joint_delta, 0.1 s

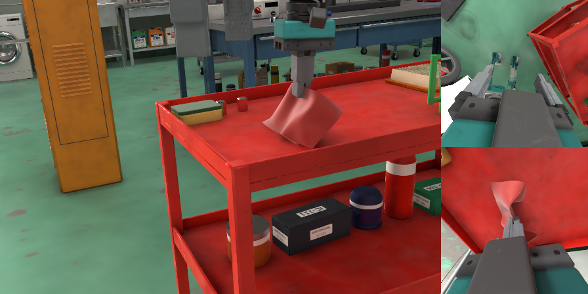R joints -32 117 12 89 116 -66 56, 433 -484 898, 6 3 -100, -78 -62 -6, 2. L joints 114 0 -89 77 113 -96 79, 403 -74 1046, 0 0 -100, 0 -100 0, 94. Torso joints 123. Camera 215 338 1094, 40 -85 -33, -91 -40 -7

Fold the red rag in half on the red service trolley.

R563455451523482509478498
